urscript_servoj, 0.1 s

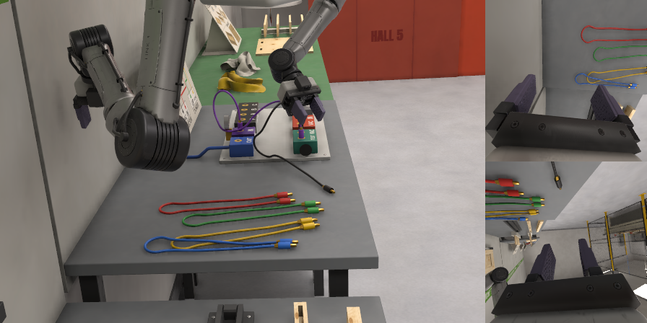R joints 40 62 -107 114 98 -58 63, 102 -256 182, -72 36 -59, -44 -90 -1, 42. L joints -11 23 -10 134 31 -104 -31, 308 222 275, 13 -20 -97, -86 -51 -1, 94. Torso joints 631. Base. Camera -772 1081 665, 60 -72 -35, -78 -62 -6
servoj([0.6937, 1.0755, -1.8740, 1.9896, 1.7068, -1.0148, 1.0943]) # right
rq_move(142) # right
servoj([-0.1891, 0.4094, -0.1712, 2.3389, 0.5340, -1.8199, -0.5483]) # left
rq_move(0) # left
set_torso([0.631])
set_base([0.000, 0.000, 0.0000])

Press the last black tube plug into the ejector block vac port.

servoj([0.6149, 0.9515, -1.8748, 1.7789, 1.7975, -0.9894, 0.9813]) # right
servoj([-0.1910, 0.4090, -0.1713, 2.3381, 0.5339, -1.8174, -0.5490]) # left
